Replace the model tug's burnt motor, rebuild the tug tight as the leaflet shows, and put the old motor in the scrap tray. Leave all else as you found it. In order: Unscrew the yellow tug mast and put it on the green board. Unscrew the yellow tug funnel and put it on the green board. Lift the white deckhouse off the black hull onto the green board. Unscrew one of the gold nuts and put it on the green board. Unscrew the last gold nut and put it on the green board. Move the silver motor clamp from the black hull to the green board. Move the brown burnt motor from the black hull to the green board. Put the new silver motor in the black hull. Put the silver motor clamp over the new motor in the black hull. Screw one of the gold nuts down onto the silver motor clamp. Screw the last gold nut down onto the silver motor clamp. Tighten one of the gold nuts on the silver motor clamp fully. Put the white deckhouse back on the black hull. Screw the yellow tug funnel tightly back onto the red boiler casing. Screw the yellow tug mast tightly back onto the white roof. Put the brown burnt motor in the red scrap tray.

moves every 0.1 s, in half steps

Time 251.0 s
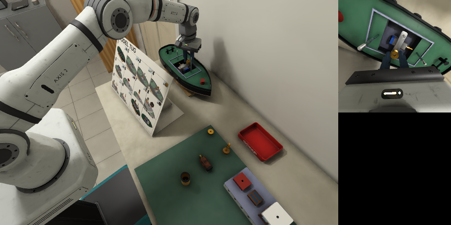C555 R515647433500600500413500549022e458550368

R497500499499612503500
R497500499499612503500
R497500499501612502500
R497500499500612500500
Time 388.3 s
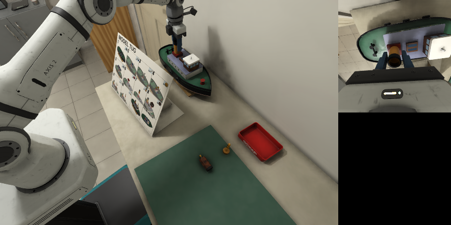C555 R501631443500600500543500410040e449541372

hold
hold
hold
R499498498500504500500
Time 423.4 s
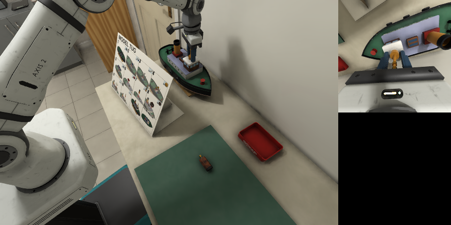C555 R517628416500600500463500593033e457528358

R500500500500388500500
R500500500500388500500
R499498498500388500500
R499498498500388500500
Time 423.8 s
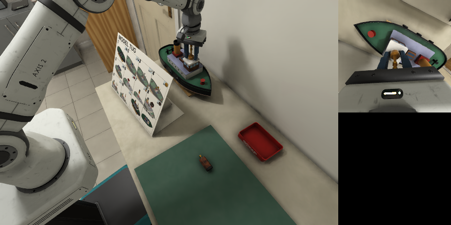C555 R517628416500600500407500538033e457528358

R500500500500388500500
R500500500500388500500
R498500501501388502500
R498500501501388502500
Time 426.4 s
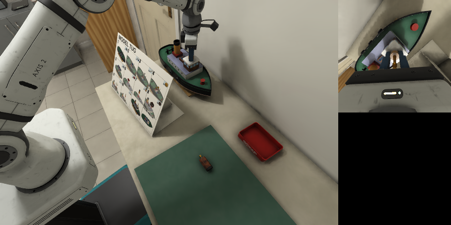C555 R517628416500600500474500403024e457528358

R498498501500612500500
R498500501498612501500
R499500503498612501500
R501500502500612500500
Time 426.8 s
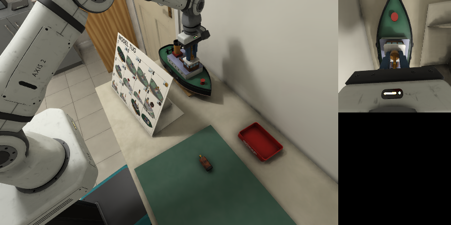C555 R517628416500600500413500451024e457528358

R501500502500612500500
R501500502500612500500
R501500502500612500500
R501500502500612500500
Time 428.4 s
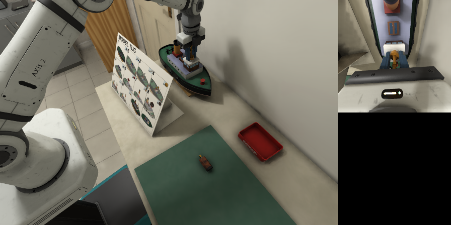C555 R516628416500600500589499545023e457528358

R502500499500608500500
R502500499501594502500
R502500499501574502514
R502500499500542500510
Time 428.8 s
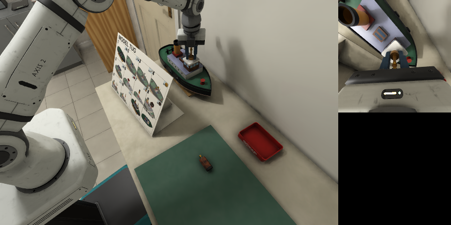C555 R517628417500600501598500480023e457528358

R502500499498516501500
hold
hold
R497498499
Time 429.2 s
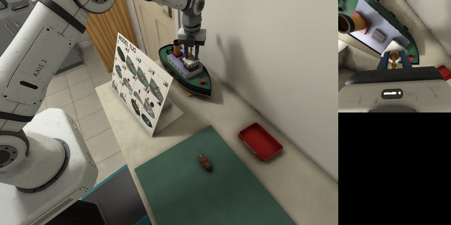C555 R517628417500600500596500473033e457528358

hold
hold
hold
R500500500500474500500
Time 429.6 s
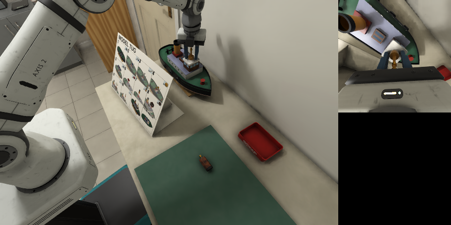C555 R517628416500600500596500473033e457528358

R500500500502444499500
R500500500502416499500
R499500498500398500500
R500500500500390500500
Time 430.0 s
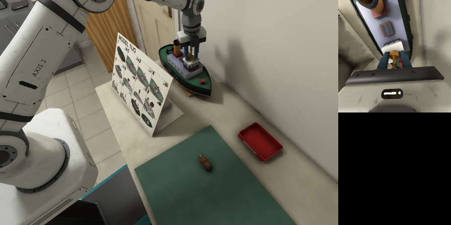C555 R517628416500600500593500535033e457528358

R500500500500388500500
R500498500500388500500
R499498498500388500500
R500498500500388500500
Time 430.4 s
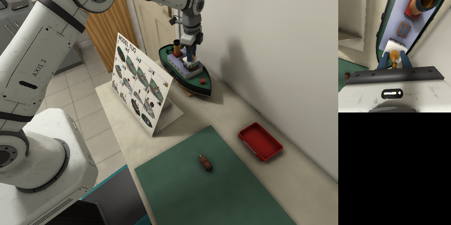C555 R517628416500600500540500592033e457528358

R500500500500388500500
R500500500500388500500
R498500501500388500500
R498500501500388500500
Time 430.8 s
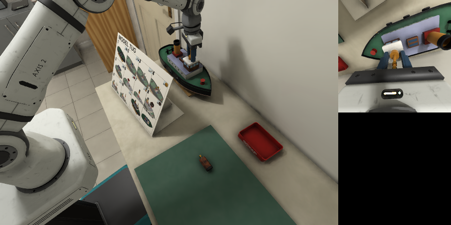C555 R517628417500600500462500593033e457528358

R500500500500388500500
R499500498500388500500
R499498498500390500500
R500498500500390500500
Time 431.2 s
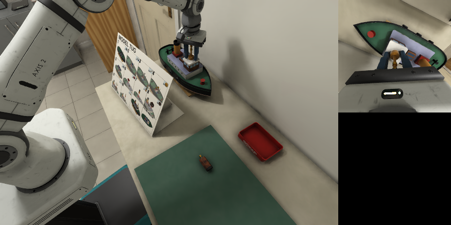C555 R517628416500600500412500547033e457528358

R500498500500388500500
R500500500500388500500
R500500500500388500500
R500500500500388500500
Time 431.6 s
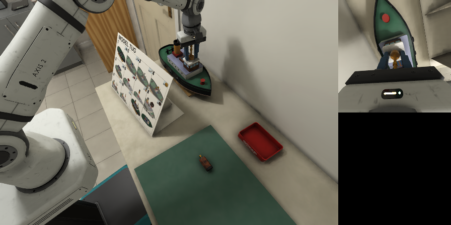C555 R517628416500600500405500470033e457528358

R500500500500388500500
R499500498500388500500
R499500498500388500500
R500498500500388500500
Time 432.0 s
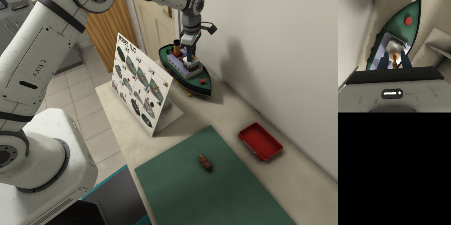C555 R517628416500600500465500406033e457528358

R500498500500392500500
R500500500502406499500
R500500500503426501500
R500498500500458500500
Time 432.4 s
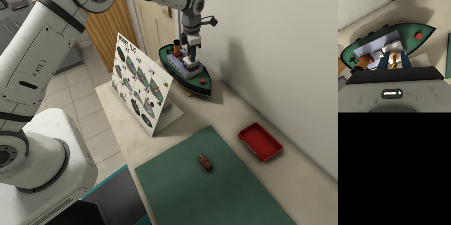C555 R517628416500600500525500403033e457528358

R500500500500484500500
hold
R499500498500500500486
hold
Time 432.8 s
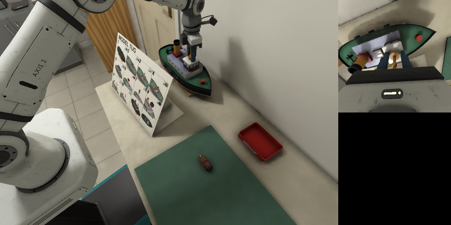C555 R517628416500600500528500404033e457528358

hold
hold
hold
hold
R500498500500506500492
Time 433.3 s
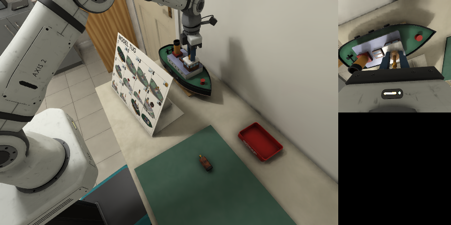C555 R517628416500600500528500404025e457528358

R500498500500528500500
R500498500500554500500
R500498500500582500500
R500498500500600500500
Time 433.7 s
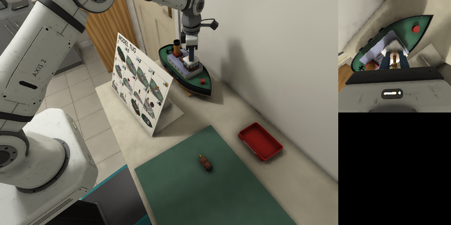C555 R517628416500600500493500400024e457528358

R500498500500610500500
R500498500500612500500
R500498500500612500500
R501498502500612500500
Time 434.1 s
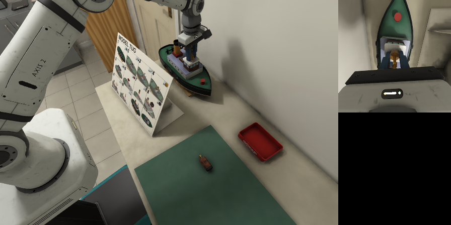C555 R517628416500600500424500435024e457528358

R501498502500612500500
R501498502500612500500
R501498502500612500500
R501498502501612502500
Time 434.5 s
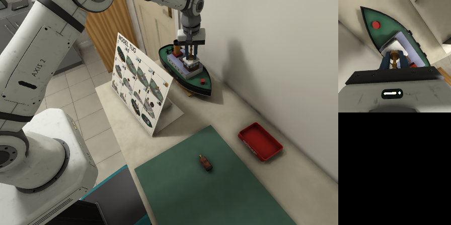C555 R517628416501600500400501509024e457528358

R501498502501612502500
R501498502501612502500
R503498501500612500500
R503498501500612500500
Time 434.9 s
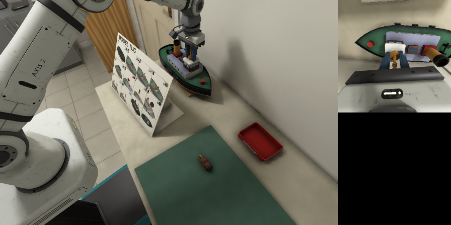C555 R516628416500600500444500583024e457528358

R503498501500612500500
R503498501500612500500
R503498501500612500500
R503498501500612500500
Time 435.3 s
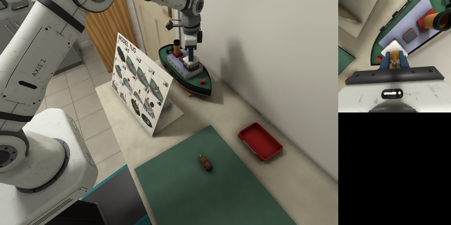C555 R516629416500600500511500599024e457528358

R503498501500612500500
R502498499500612500500
R502498499500612500500
R502498499500612500500
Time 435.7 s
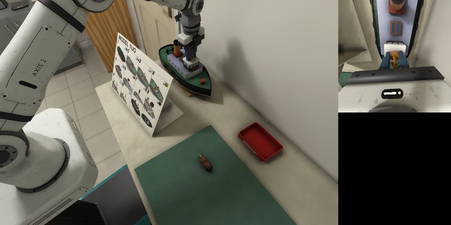C555 R516629417500600500585500553024e457528358

R502498499500612500500
R502498499500608500500
R502498499500594500500
R501498497500574500515
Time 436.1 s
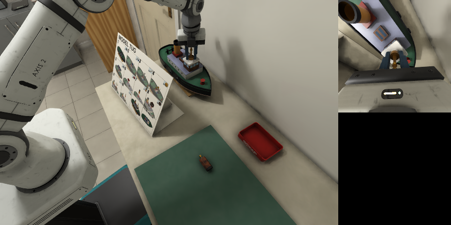C555 R517629417500600500599500485024e457528358

R501498497500542500509
R501498497500516500500
hold
hold
hold
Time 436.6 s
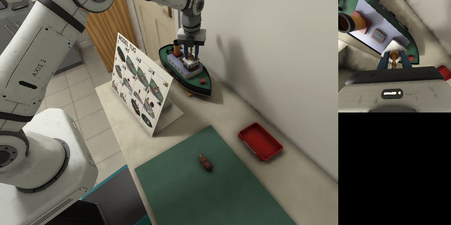C555 R517628416501600500596500473033e457528358

R498500501501474502500
R498500501500444500500
R500500500500416500500
R500500500500398500500
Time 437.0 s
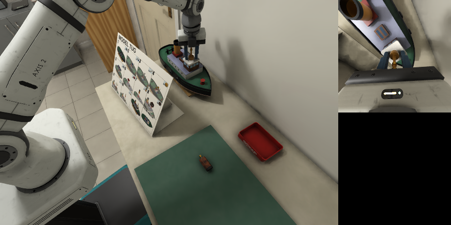C555 R517628416500600500600500498033e457528358

R500500500500390500500
R499500498500388500500
R499500498500388500500
R500498500500388500500
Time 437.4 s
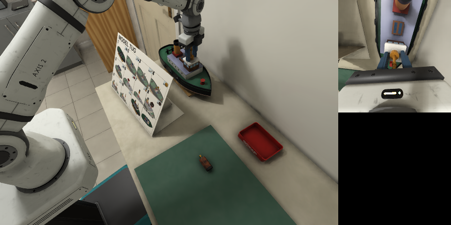C555 R517629416500600500572500569033e457528358

R500498500500388500500
R500500500500388500500
R500500500500388500500
R500500500500388500500
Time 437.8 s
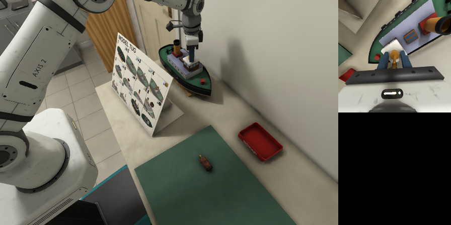C555 R517628416500600500501500600033e457528358

R498500501500388500500
R497500499500388500500
R499498498500388500500
R500498500500388500500
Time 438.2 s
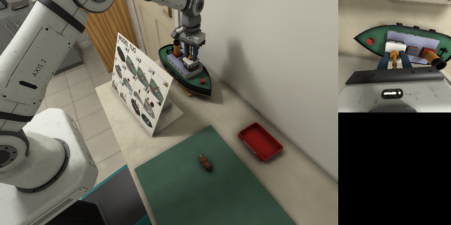C555 R517629416500600500422500563033e457528358

R500498500500388500500
R500500500500388500500
R500500500500390500500
R500500500500390500500
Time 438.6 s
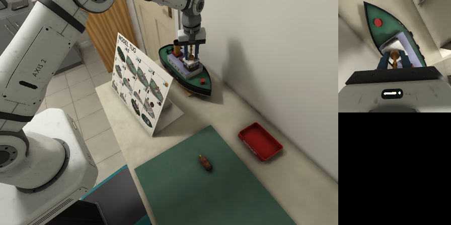C555 R517628416500600500401500489033e457528358

R500500500500388500500
R499500498500388500500
R499500498500388500500
R500498500500388500500
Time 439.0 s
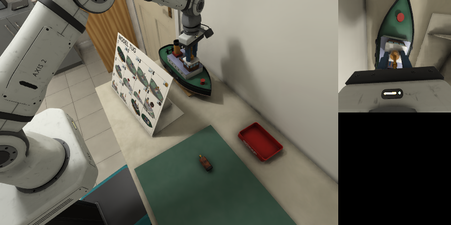C555 R517629416500600500438500421033e457528358

R500498500500388500500
R500500500502390499500
R500500500502406499500
R500498500500428500500
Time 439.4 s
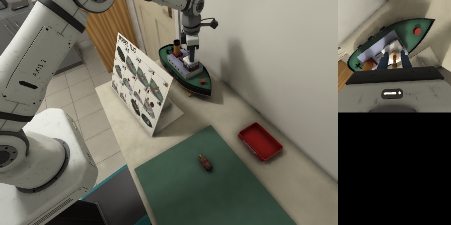C555 R517629416500600500502500400033e457528358

R500498500500458500500
hold
hold
R500500500500500500486
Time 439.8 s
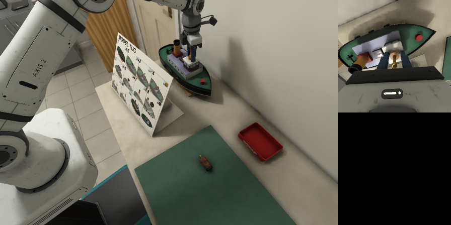C555 R517628416500600500527500404033e457528358

hold
hold
hold
hold
hold
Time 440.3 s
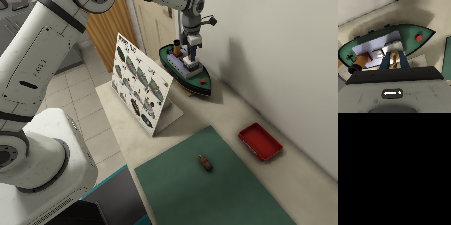C555 R517629416500600500528500404025e457528358

R497498499500504500492
R497498499500526500500
R497498499500554500500
R498498501500584500500
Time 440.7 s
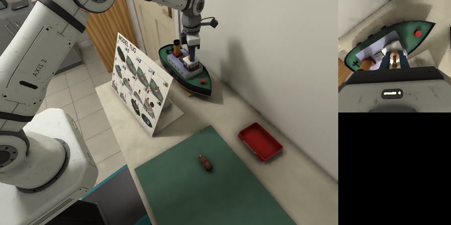C555 R517629416500600500503500400025e457528358

R498498501500602500500
R498498501500610500500
R498498501500612500500
R498498501500614500500
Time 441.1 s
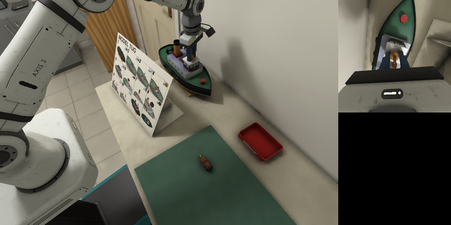C555 R517629416500600500432500427025e457528358

R499498503500614500500
R499498503500614500500
R499498503500612500500
R501498502500612500500
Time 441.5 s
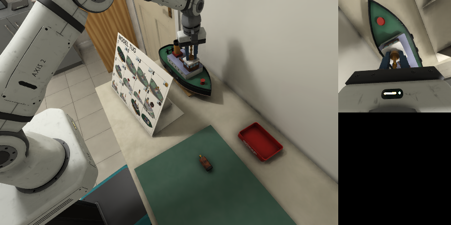C555 R517629416501600500400501497025e457528358

R501498502500614500500
R501498504501614502500
R501498504501614502500
R503498503500612500500
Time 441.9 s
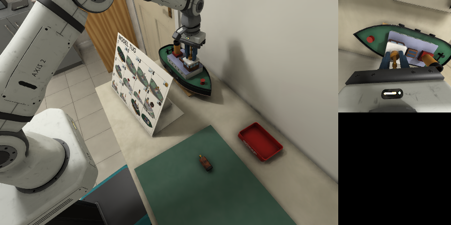C555 R516629416500600500429500570025e457528358

R503498503500612500500
R503498501500614500500
R503498501500614500500
R504498500500614500500
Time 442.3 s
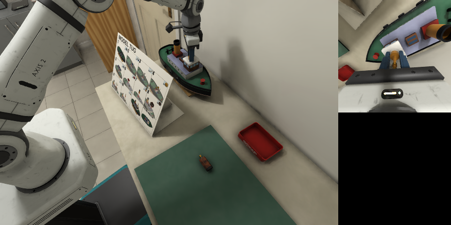C555 R516629416500600500500500600025e457528358

R504498500500614500500
R504498500500614500500
R504498499500612500500
R504498499500612500500
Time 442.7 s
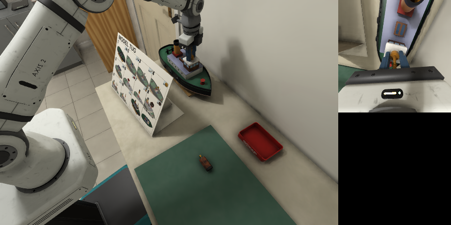C555 R516629417500600500572500570025e457528358

R504498499500614500500
R504498499500614500500
R503498497498610501500
R501498497498596501500
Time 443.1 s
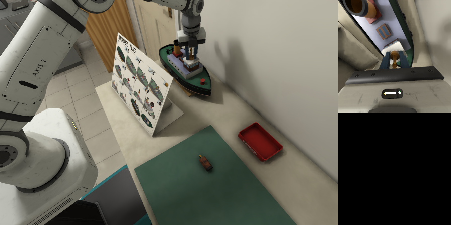C555 R517629417500600500600500499025e457528358

R501498497500576500514
R501498497500544500508
hold
hold
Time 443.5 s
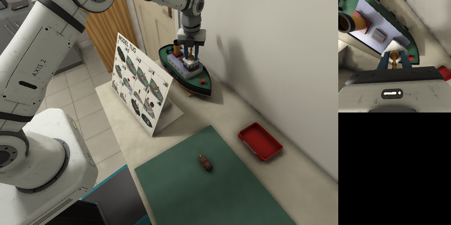C555 R517629416500600500596500473033e457528358

hold
hold
R500500500500474500500
R500500500500444500500
R500500500500416500500
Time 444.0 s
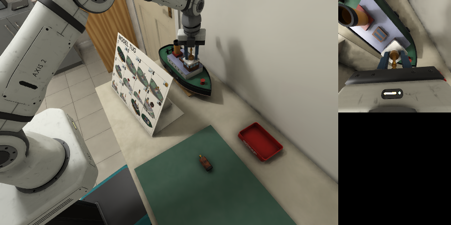C555 R517629416500600500600500491033e457528358

R499500498500400500500
R499500498500390500500
R500500500500388500500
R500498500500388500500
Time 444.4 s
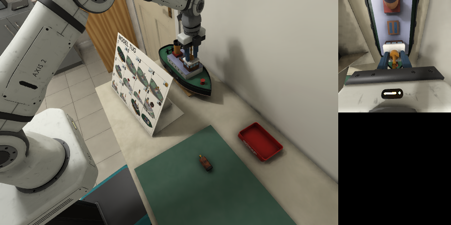C555 R517629416500600500579500561033e457528358

R498498501500388500500
R498498501500388500500
R500500500500388500500
R500500500500388500500
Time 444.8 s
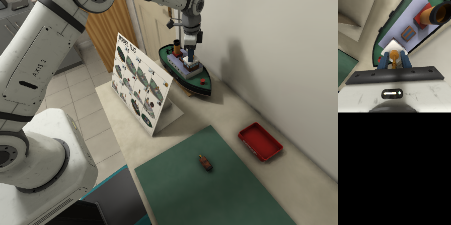C555 R517628417500600500521500598033e457528358

R499500498500388500500
R499500498500388500500
R500500500500388500500
R500500500500388500500
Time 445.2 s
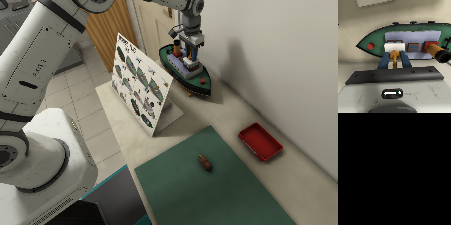C555 R517629416500600500437500577033e457528358

R500498500500388500500
R500498500500388500500
R500498500500390500500
R500500500500390500500
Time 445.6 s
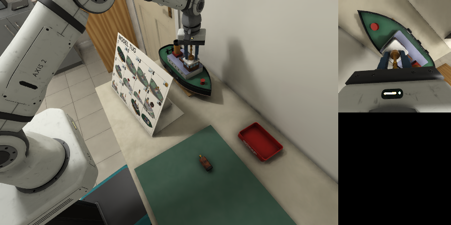C555 R517629416500600500400500509033e457528358

R499500498500388500500
R499500498500388500500
R500500500500388500500
R500500500500388500500
